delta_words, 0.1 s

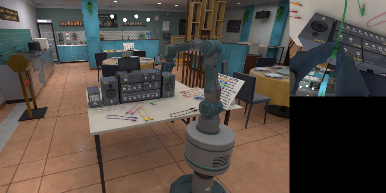R 192 361 1640, -19 82 54, -94 0 -34, 11. Base. Camera 1511, 0 36 93, 100 1 0

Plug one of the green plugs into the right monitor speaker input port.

R right 26 down 29 near 8 tipnear 3 tipright 1 close 11
